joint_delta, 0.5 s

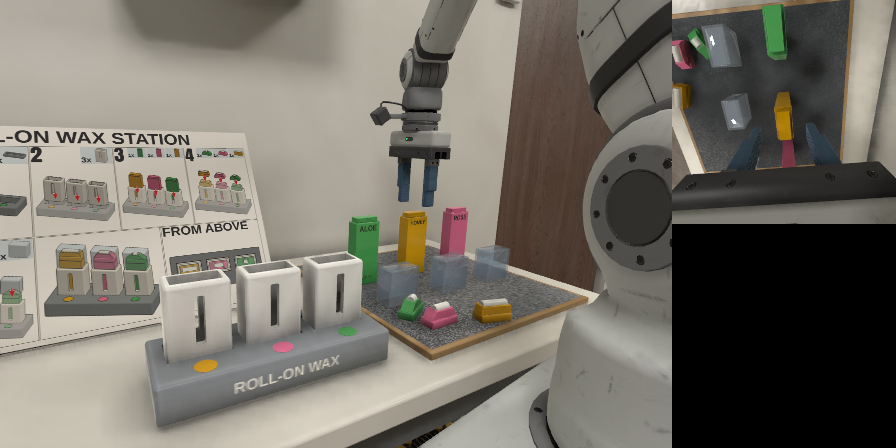R joints 31 26 100 0 53 -115, 514 -276 157, 0 0 -100, 99 -11 0, 54. Torso joints 480. Camera 27 303 261, 76 -61 -21, -62 -78 3

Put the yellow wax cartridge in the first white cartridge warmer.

R500526513500460500500
